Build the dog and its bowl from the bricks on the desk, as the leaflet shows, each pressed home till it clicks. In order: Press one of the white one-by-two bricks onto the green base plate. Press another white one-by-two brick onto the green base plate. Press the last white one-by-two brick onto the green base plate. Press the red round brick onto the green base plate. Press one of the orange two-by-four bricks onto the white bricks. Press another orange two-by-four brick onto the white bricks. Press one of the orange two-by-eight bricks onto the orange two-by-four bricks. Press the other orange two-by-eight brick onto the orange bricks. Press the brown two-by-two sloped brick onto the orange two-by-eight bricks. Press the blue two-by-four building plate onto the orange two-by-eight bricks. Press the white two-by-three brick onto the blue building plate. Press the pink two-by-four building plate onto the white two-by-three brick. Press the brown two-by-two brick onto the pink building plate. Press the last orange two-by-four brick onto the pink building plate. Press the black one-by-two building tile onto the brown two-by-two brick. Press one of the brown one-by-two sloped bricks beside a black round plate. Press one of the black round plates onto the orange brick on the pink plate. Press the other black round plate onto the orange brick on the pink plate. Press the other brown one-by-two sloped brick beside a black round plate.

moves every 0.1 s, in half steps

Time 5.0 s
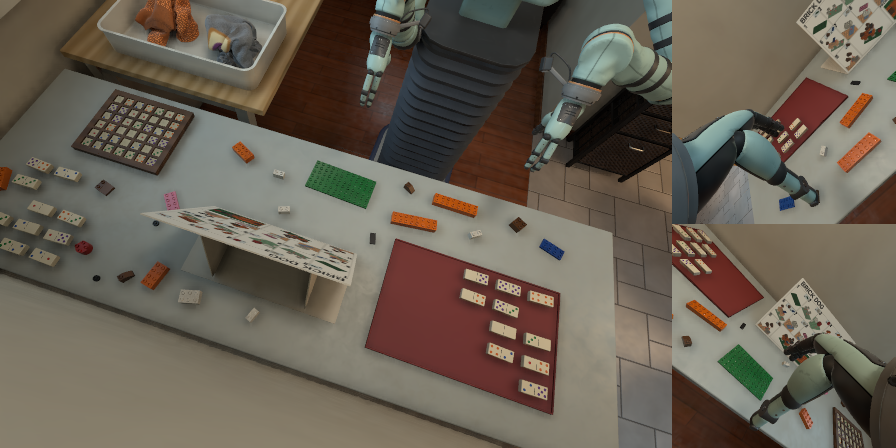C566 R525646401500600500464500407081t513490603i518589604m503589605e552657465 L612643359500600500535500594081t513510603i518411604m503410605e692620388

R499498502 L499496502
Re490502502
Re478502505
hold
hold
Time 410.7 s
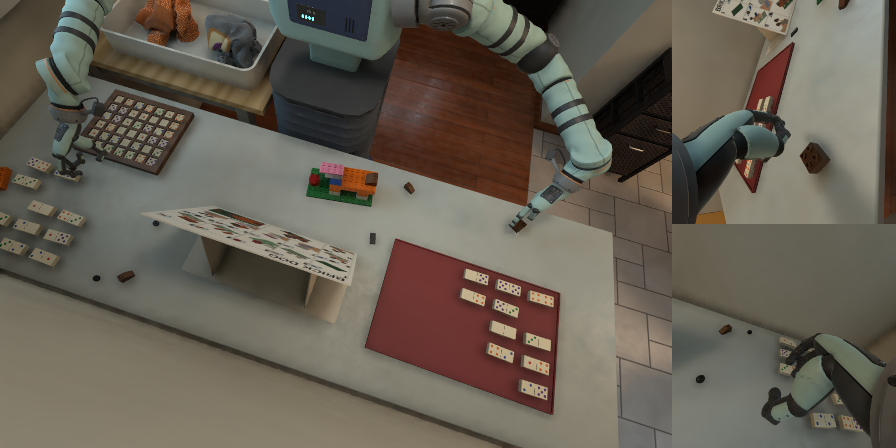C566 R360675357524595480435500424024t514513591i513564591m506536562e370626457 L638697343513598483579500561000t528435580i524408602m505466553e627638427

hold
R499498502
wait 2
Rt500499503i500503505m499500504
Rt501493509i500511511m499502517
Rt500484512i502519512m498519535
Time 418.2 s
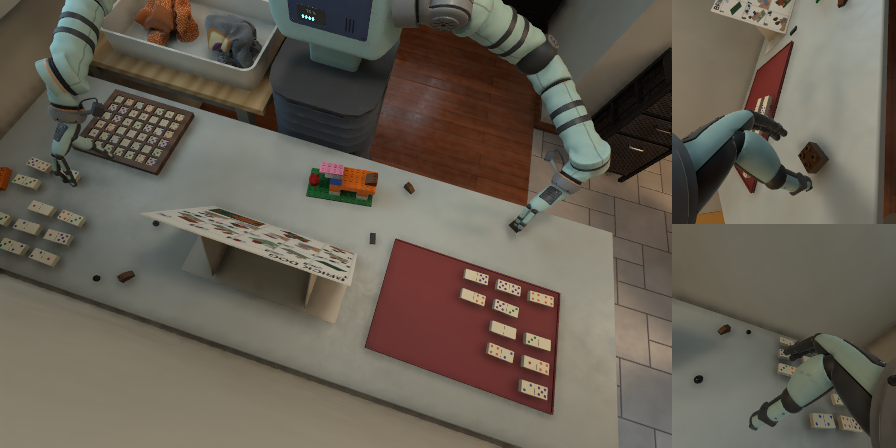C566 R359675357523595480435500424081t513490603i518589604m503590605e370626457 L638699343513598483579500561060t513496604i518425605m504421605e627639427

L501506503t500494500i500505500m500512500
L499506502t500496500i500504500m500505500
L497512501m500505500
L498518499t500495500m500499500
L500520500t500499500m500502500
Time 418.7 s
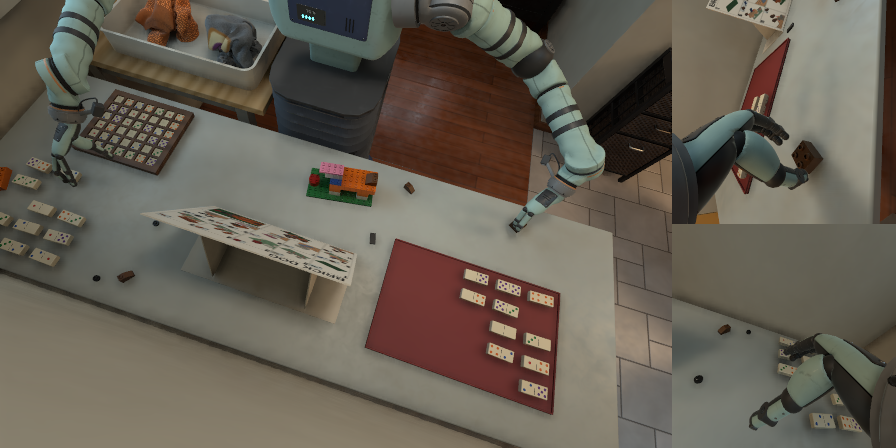C566 R359675357523595480435500424081t513490603i518589604m503590605e370626457 L638703343513598483580500561047t513489604i518431605m504429605e625641426

L500522500t500496500i500503500
L500520500t500501500i500501500m500502500
L498518499
L500514500i500499500
L499506502
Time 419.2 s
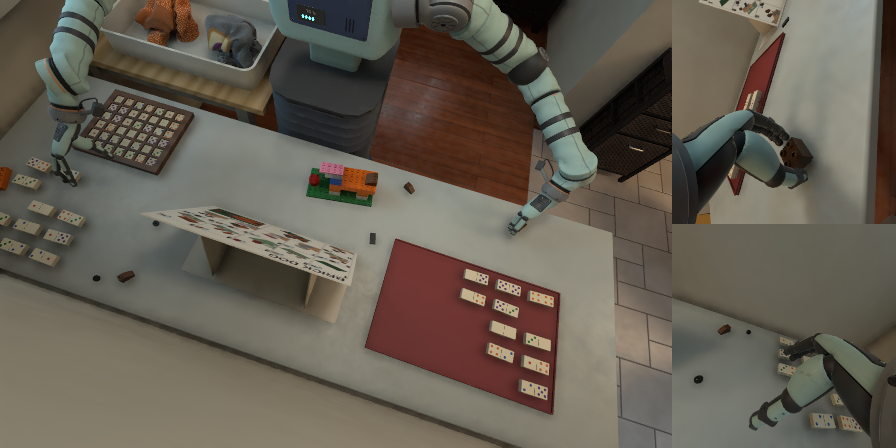C566 R359675357523595480435500424081t513490603i518589604m503590605e370626457 L638708342513598483580500561046t513489604i517432605m504431605e624645424

L499502502
hold
hold
L501496503
hold
hold
hold
L501496503
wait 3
Lt500498500i500502500m500502500
Lt500495500i500505500m500505500
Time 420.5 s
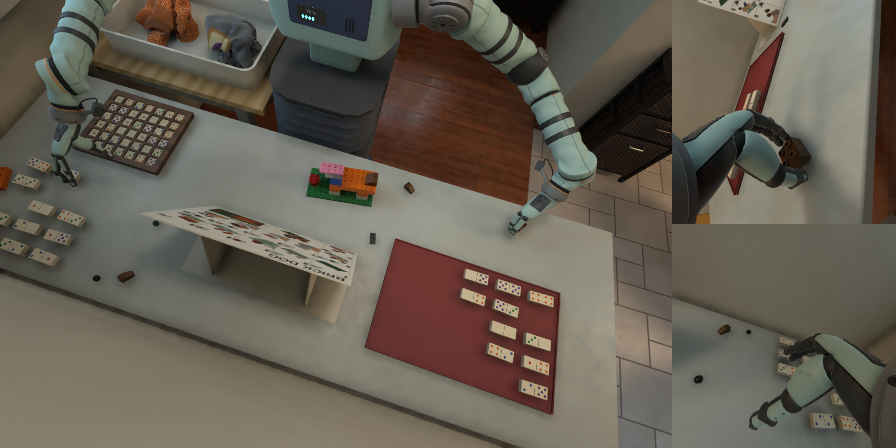C566 R359675357523595480435500424081t513490603i518589604m503590605e370626457 L638708342513598483579500561044t513489604i517433605m504432605e623645424

hold
Lt500495500i500505500m500505500
Lt500496500i500505500m500505500
Lt499496500i500505500m500505500
Lt499496500i500506500m500505500
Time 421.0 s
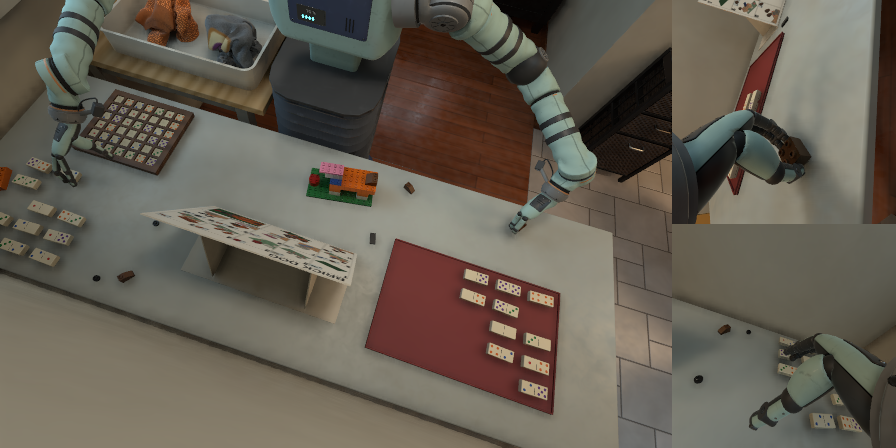C566 R359675357523595480435500424081t513490603i518589604m503590605e370626457 L638708342513598483579500561030t513483605i517440606m504440605e623645424

Lt500496500i500506500m500505500
Lt500498500i500502500m500501500
Lt501491498i500505498m500501499
Lt501485496i500508497m500503498
Lt502483495i500510497m500505498
Lt501483496i500511497m500506498
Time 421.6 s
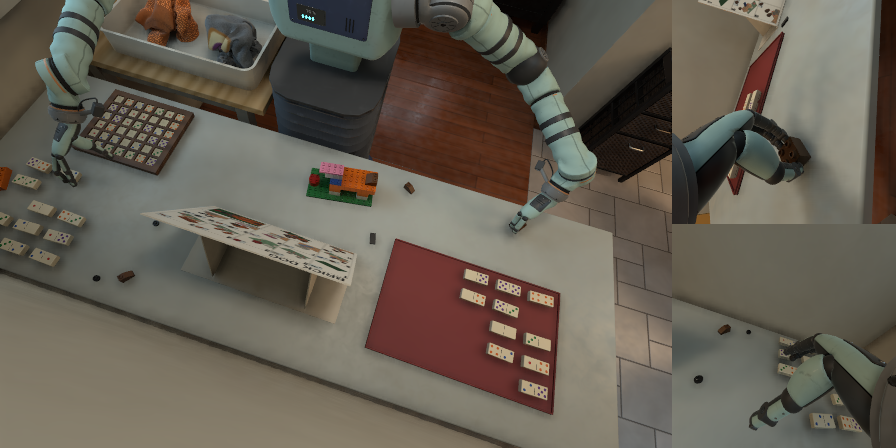C566 R359675357523595480435500424081t513490603i518589604m503590605e370626457 L638708342513598483579500561027t513481604i518442605m504441605e623645424

Lt501484496
hold
hold
hold
L499486502
L497474501
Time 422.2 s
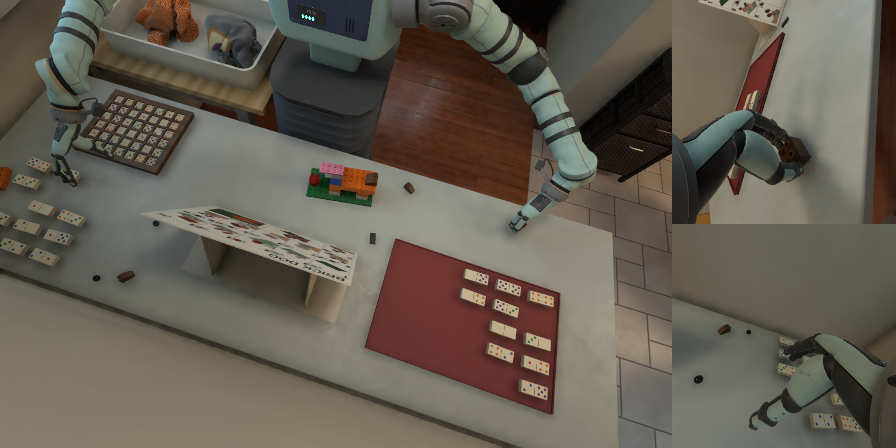C566 R359675357523595480435500424081t513490603i518589604m503590605e370626457 L638708342513598484579500561027t513481604i518442605m504441605e624645425

L483460499498500499500
L467452496496500498500
L446452493495500498500
L432458489495500498500
L426460488495502498500
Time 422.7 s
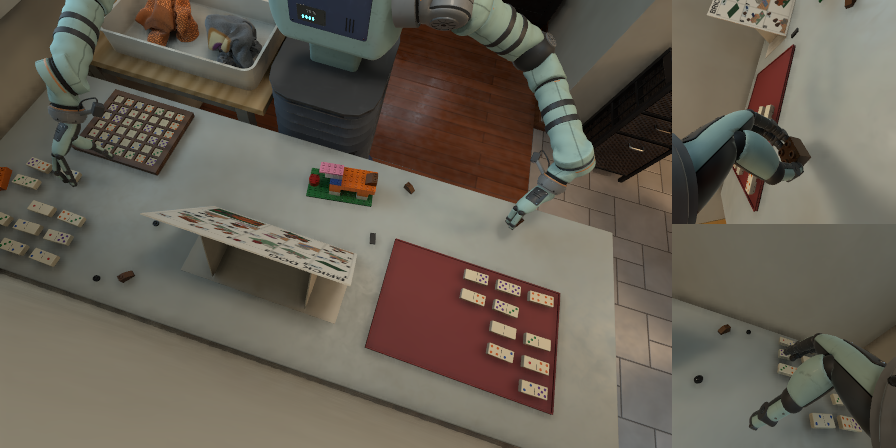C566 R359675357523595480435500424081t513490603i518589604m503590605e370626457 L627696340515597480579500561027t513481604i518442605m504441605e626639430

L426460488493502497500
L425460490493500497500
L425460490495500498500
L429462492495500498500e504492495
L435466492495500498500
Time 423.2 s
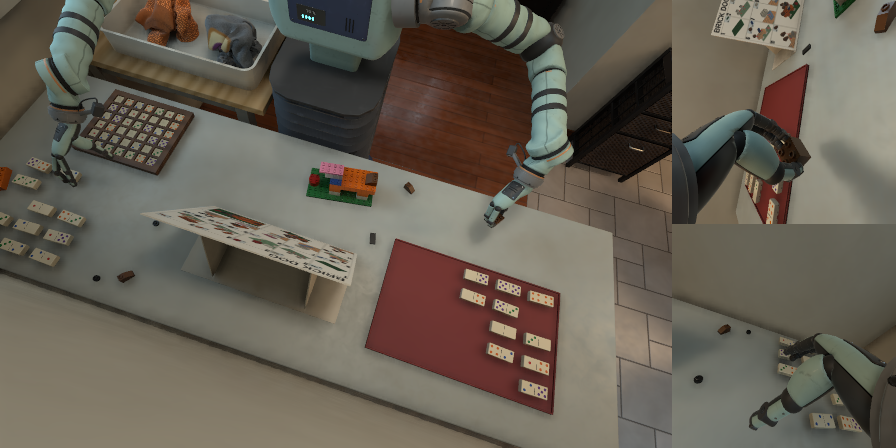C566 R359675357523595480435500424081t513490603i518589604m503590605e370626457 L607686337519595475579500561027t513481604i518442605m504441605e628635431

L452474494495502498500
L473484496
L489492499t503484496
L497496501
hold
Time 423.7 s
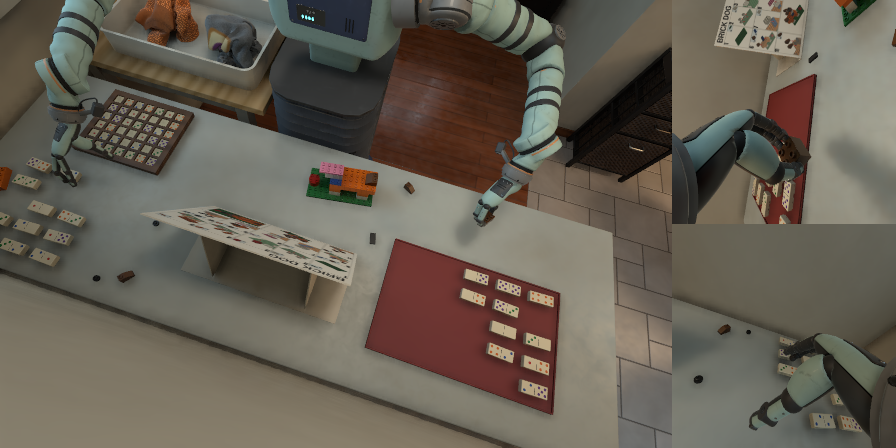C566 R359675357523595480435500424081t513490603i518589604m503590605e370626457 L600683336520594473580500560027t513481604i518442605m504441605e629634430

hold
hold
R501496503 L501496503
hold
Re497502501 Le500506500
R500496500
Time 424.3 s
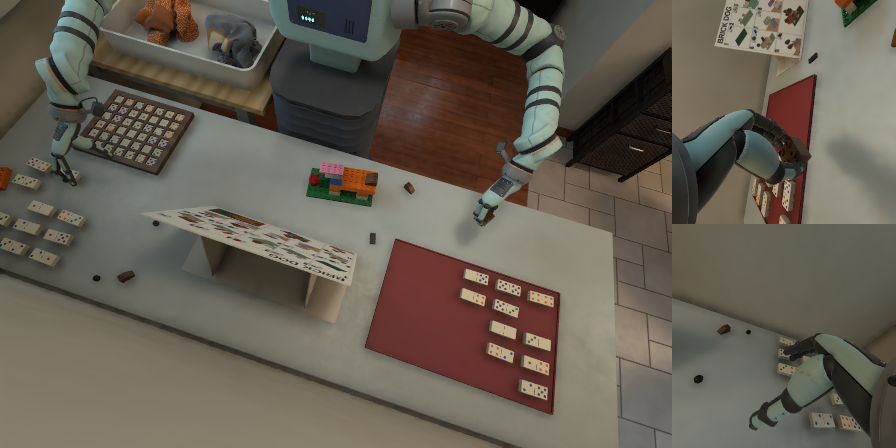C566 R359675357523595480435500424081t513490603i518589604m503590605e369626457 L600683336520594473580500560027t514481604i518442605m504441605e629635430

Re496504500 Le503506499
Re495504502 L500494500t500484496i499512497m500505499e504504500
R501496503e492506503 Le503508499
R501492503498500499500e492502503 Le503506499
Re493504501 Le502508501
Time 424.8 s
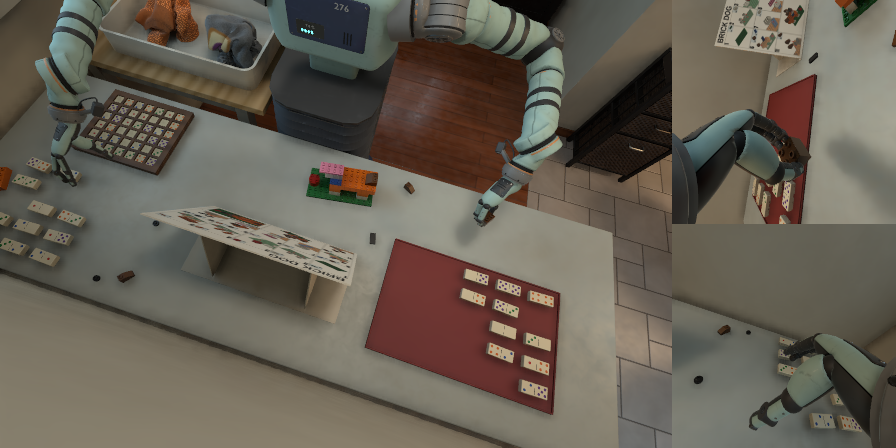C566 R359675357523595479435500424081t513490603i518589604m503590605e368627457 L600682336520594473580500560027t513481604i518442605m504441605e629636430

Re494504499 Le502510501
Re494504499 Le502510501
Re494502499 Le502512501
Re494500499 Le500514500
Re494500499 Le500514500
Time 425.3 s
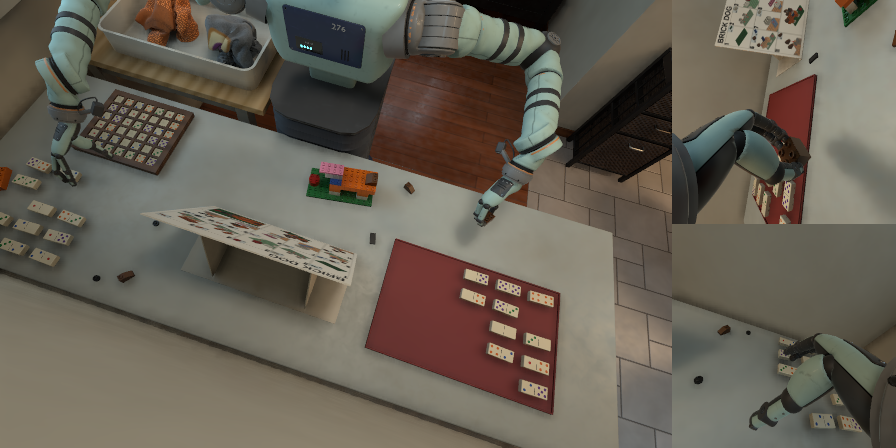C566 R359675357523595479435500424081t513490603i518589604m503590605e366628458 L600682336520594473580500560027t513481604i518442605m504441605e630639430

Re496498498 Le500516500
Re496496498 Le498514499
Re500490500 Le500514500
Re502488496 Le496518500
Re503480497 Le496516500
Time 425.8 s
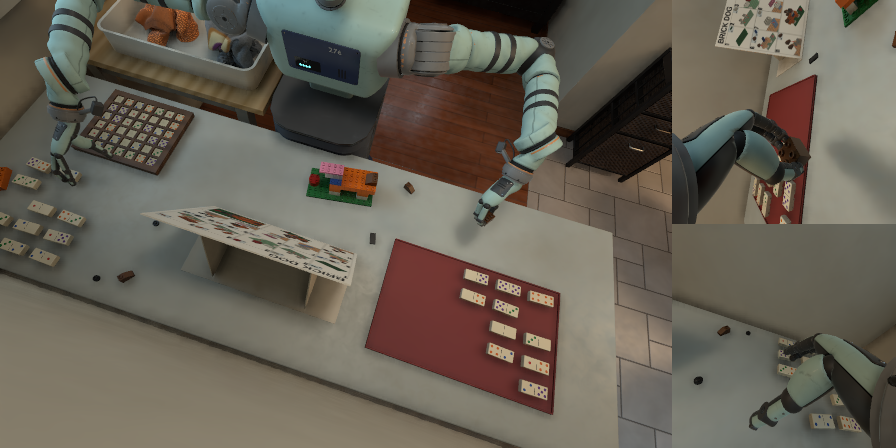C566 R359675357523595479435500424081t513490603i518589604m503590605e366625457 L600682336520594473580500560027t513481604i518442605m504441605e629643430

R499498502e507476494 Le496518498
R499496502e506490496 Le496514500
Re499528502 L501500503e496514498
Re496548505 Le496514498
Re497542503
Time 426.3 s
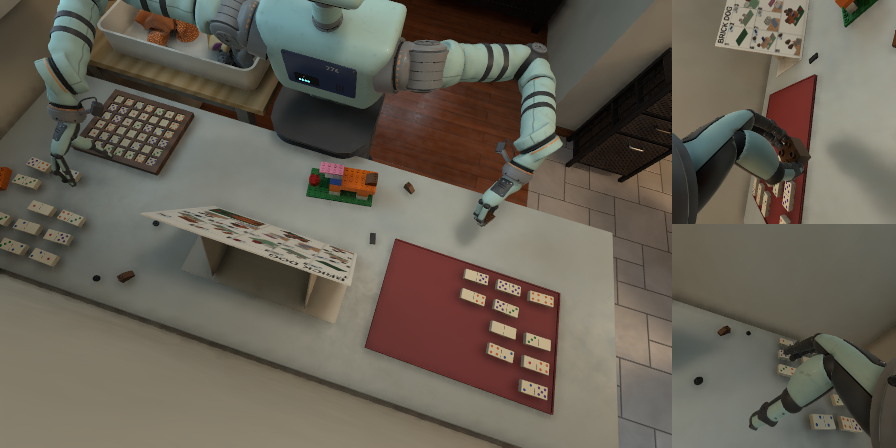C566 R359675357524595479435500424081t513490603i518589604m503590605e366628458 L600682336520594473580500560027t513481604i518442605m504441605e628648430

R501500503e496534500
Re496522498 Le499506497
Re499512497 L501500503
hold
hold
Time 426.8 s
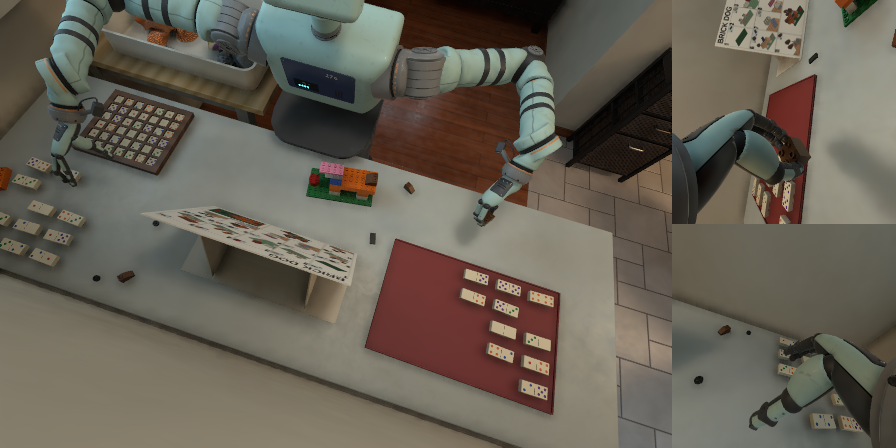C566 R359675356524595479435500424081t513490603i518589604m503590605e365635458 L600682336520594473580500560027t513481604i518442605m504441605e627650430

hold
hold
hold
hold
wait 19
R501496503
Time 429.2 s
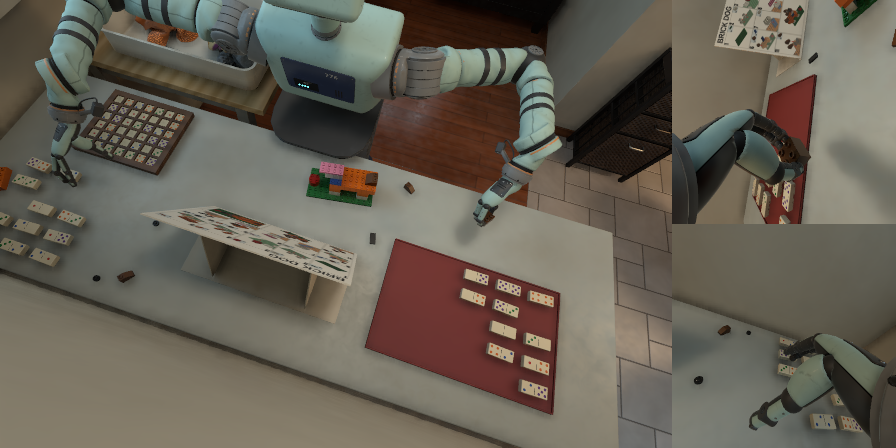C566 R359675356524595479435500424081t513490603i518589604m503590605e366635458 L600683336520594473580500560027t513481604i518442605m504441605e627650430

R501494503e499508497 L501496503
R501494503e497526497 L501494503e498506499
Re495540496 Le495512498
Re496550494 Le493516497
Re495554491 Le493520497
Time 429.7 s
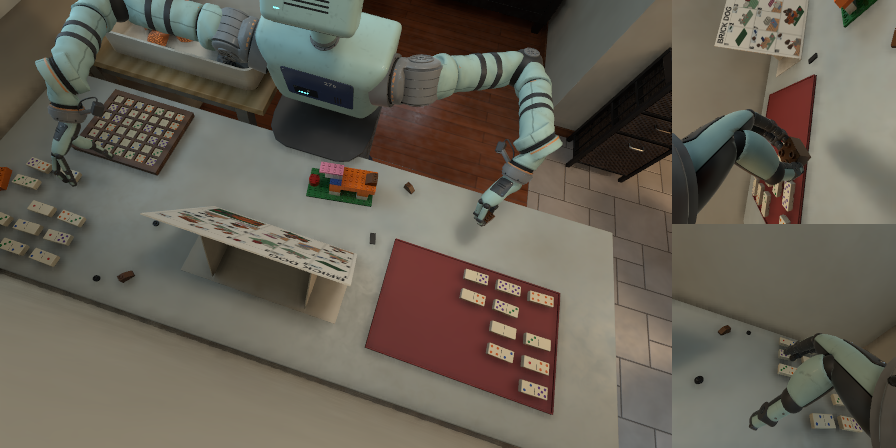C566 R359675357523595479435500424081t513490603i518589604m503590605e365643457 L600682336520594473580500560027t513481604i518442605m504441605e626652430

R501496503e496548489 L502498501e493520497
Re496536489 Le493516497
R501500503e498524490 L501500503
hold
R501496503
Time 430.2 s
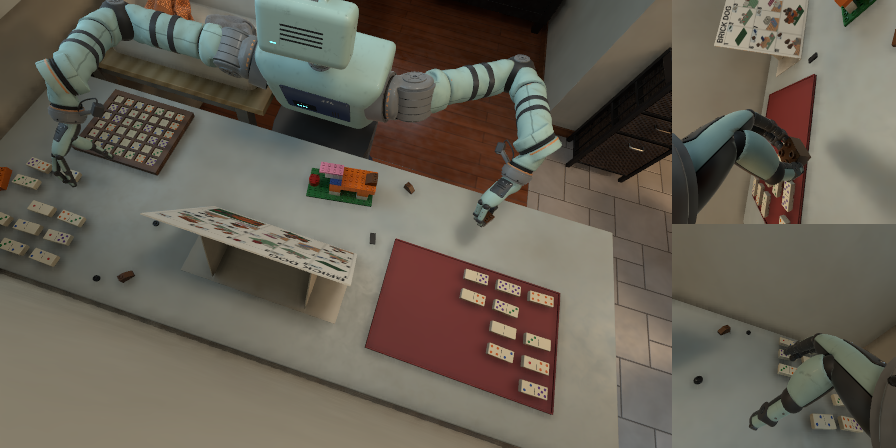C566 R359675356524595479435500424081t513490603i518589604m503590605e364653456 L599683336520594473580500560027t513481604i518442605m504441605e624656429

hold
L501498503
hold
hold
hold
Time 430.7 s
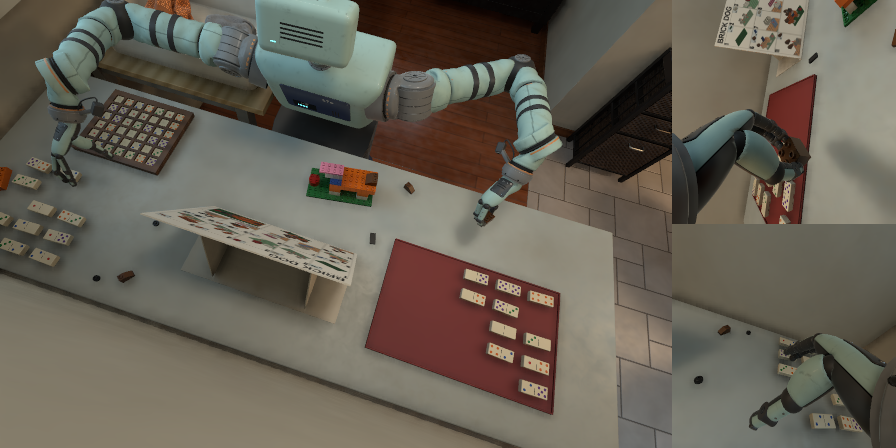C566 R359675357524595479435500424081t513490603i518589604m503590605e364652456 L600682336520594473580500560027t513481604i518442605m504441605e624656429

Lt502484496i499511497m501506498
hold
hold
hold
hold
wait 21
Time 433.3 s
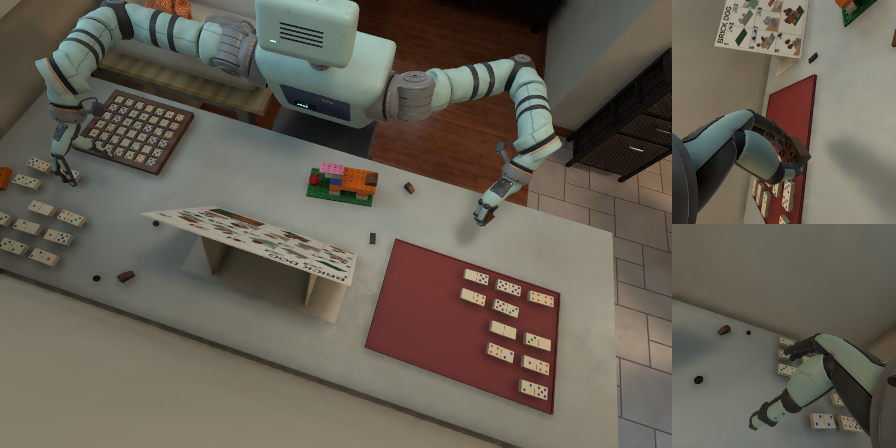C566 R359675357524595479435500424081t513490603i518589604m503590605e364652456 L600683336520594473580500560027t513481604i517442605m505442605e624656429

R490500502500504500500t500508501i500497501m500497500
R476504504500506500500t500514501i500492501m500491500
R455510508497510501500t499516501i500489501m500488500
R436516510497516503500t499512500i500488500m500488500
R427518511497520503500i500490499m500488500
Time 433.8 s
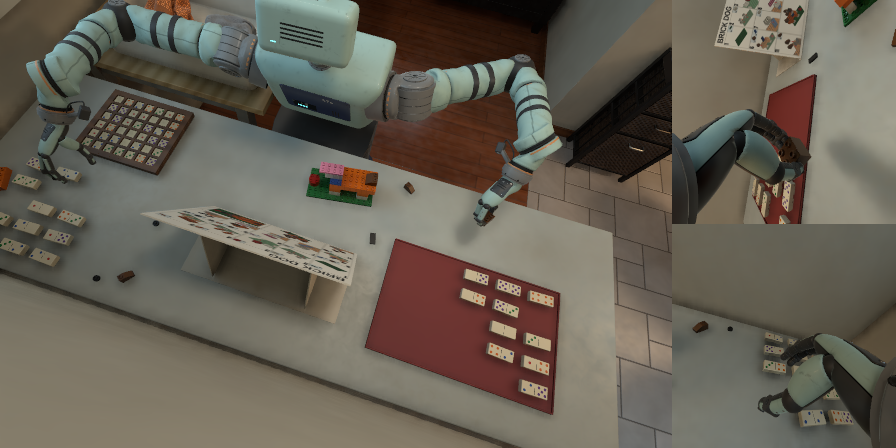C566 R348678358521595476428498431056t512507604i518575606m503576605e364654457 L600683336520594473580500560027t513481604i517442605m505442605e624656429

R422520513497520503500t500504500i499500500m500499500
R417520513497520503500t501509500i500497500m500498500
R418520511497522503500t500501500i500499500
R421520510497522503500t500503500i500495500m500497500
R420520512496522505500t500497500m500496500
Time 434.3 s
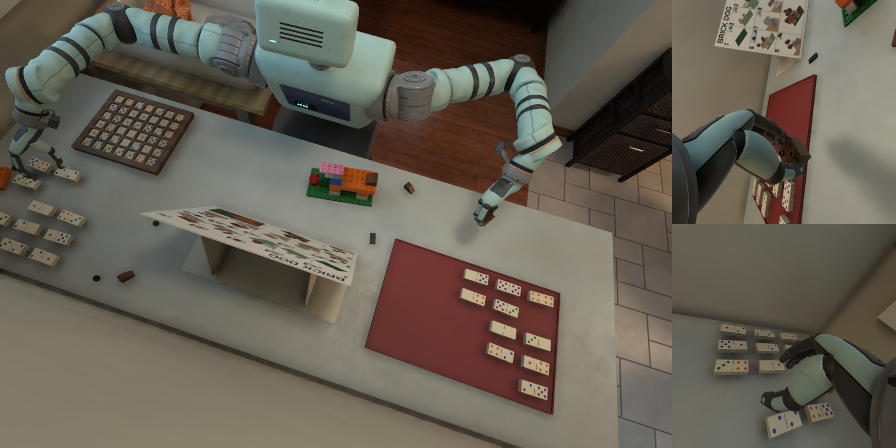C566 R325685360514594470416496447047t513512604i518571605m503572605e364655456 L600683336520594473580500560027t513481604i517442605m505442605e624656429

R419520514498522505500t500497500i500498500m500497500
R420520512498520505500e494498480
R420518512496520505500
R419518514497522503500
R417520513497522503500
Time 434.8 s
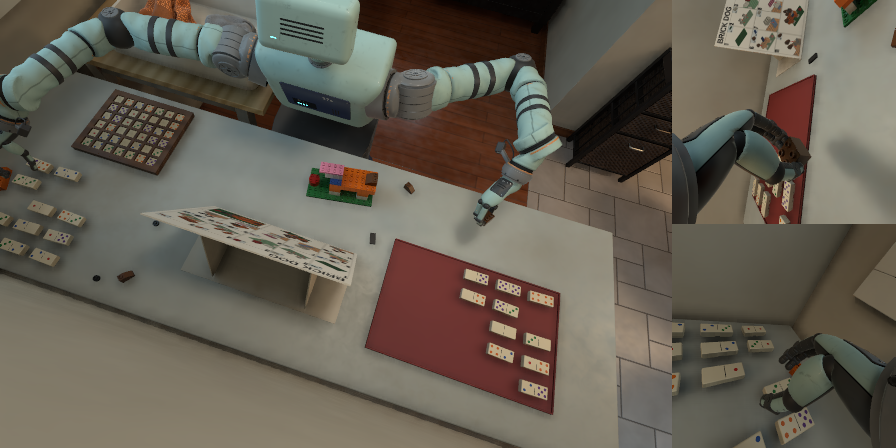C566 R305691363507594466408493462048t513509604i518569605m503570605e363655450 L600683336520594473580500560027t513481604i517442605m505442605e625656430

R415518512496522505500
R416518510496522505500
R419516509496522505500
R423516509496520505500
R432516509498518505500
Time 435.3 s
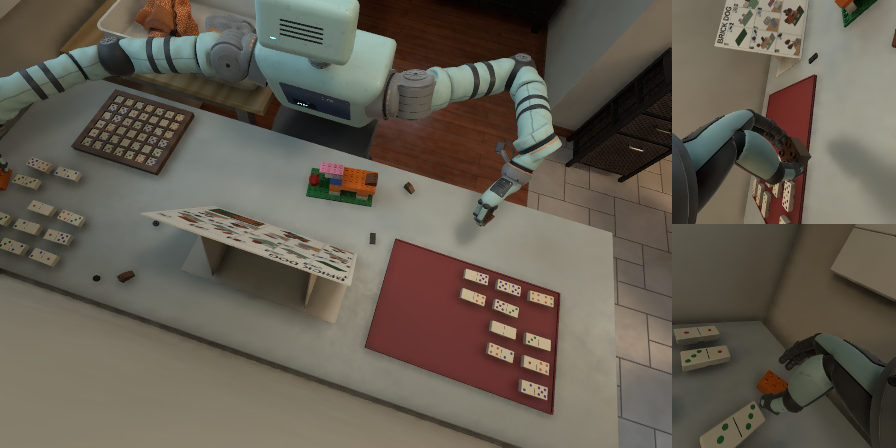C566 R280697366497592462402490482048t513509604i518569605m503570605e361664435 L599682336520594473580500560027t513481604i517442605m505442605e625656430

R451510506498514504500
R471504502498510504500
R488500501
hold
Lt500484496m499506498
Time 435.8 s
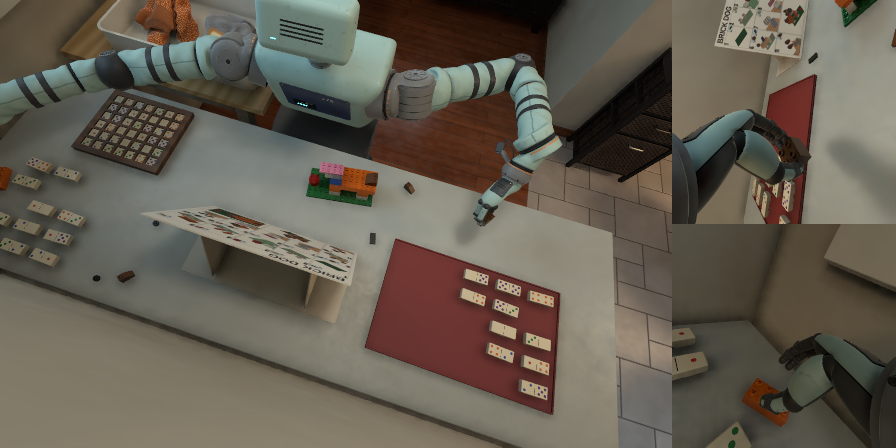C566 R274699367494592461401488488048t513509604i518569605m503570605e362666426 L600682336520594473580500560027t513481604i517442605m504442605e625656430

hold
hold
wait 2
R504494502
hold
R504496502
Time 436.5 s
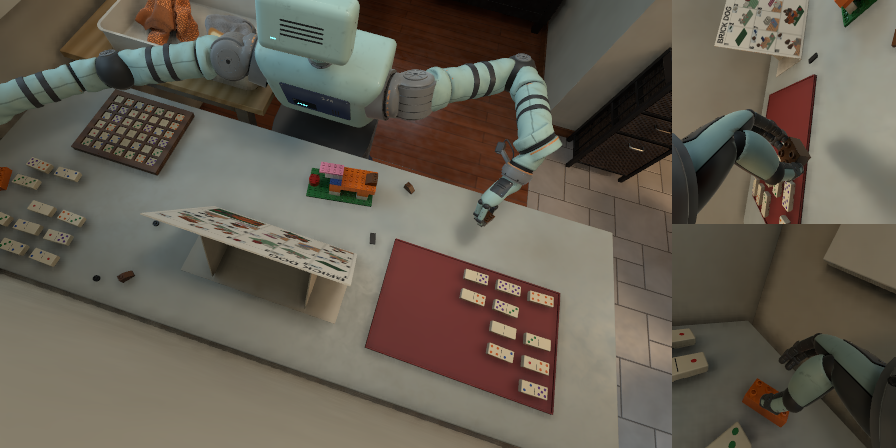C566 R274699366493592461401488488048t513509604i518569605m503570605e362666426 L600682336520594473580500560027t512481604i517442605m503442605e625656430

hold
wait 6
R503498503t500502500i500499500
R505500504t500506500i500496500m500498500
R504504506t500502500i500499500m500499500
R504504506t500506500i500496500m500497500
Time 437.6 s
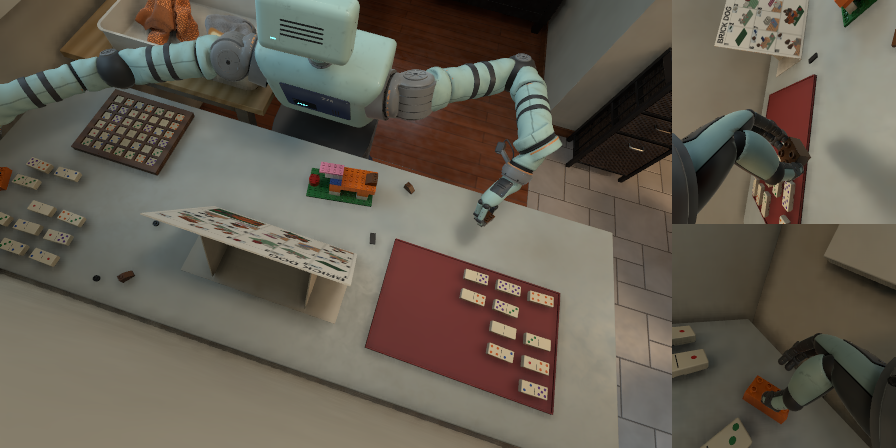C566 R274700367493592461401488488043t513512604i518567605m503568605e362666427 L600682336520594473580500560027t512481604i517442605m503442605e625656430

R505504504t500499500i500501500m500499500
R503504503t500498500i500501500
R503510503
R503514503
R505518504
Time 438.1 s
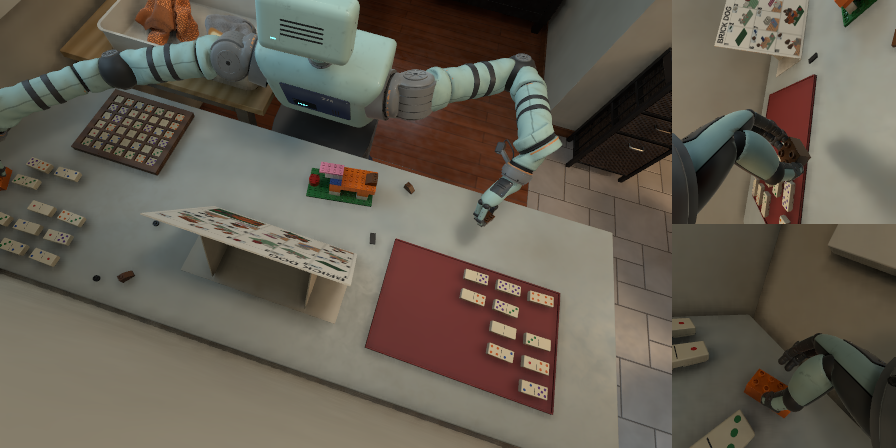C566 R275704368493592461401488488044t513511604i518568605m503567605e362668428 L600683336520594473580500560027t512481604i517442605m503442605e625656430

R505518504
R505518504
R505516504
R503510503
R503504503
